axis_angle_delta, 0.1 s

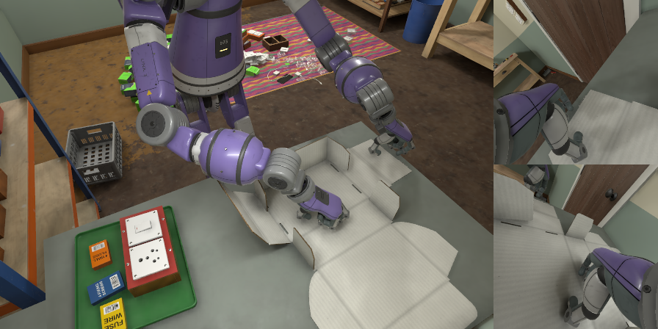R 556 -39 -1, 1 0 -100, 68 73 0, 29, tips 16 16 107, 16 77 107, 6 44 75, -10 40 66. L 500 272 7, -4 -7 -100, -51 -85 8, 29, tips 16 -17 107, 16 -78 107, 6 -44 74, -10 -41 66. Base. Camera 820 -409 677, -58 35 -74, 54 84 -3

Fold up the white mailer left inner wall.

right position: -0.2 -0.1 -1.5; rotation: -0.08 0.99 0.12 0.5; gripper: 3.3; thumb: -0.1 -0.1 0.0; index: -0.1 0.6 0.2; middle: 0.0 0.0 0.0; ring: 0.0 0.0 0.0
left position: 0.2 -0.1 -1.2; thumb: 0.0 0.0 0.0; index: 0.0 0.1 0.1; middle: 0.0 0.0 0.1; ring: 0.0 0.0 0.0
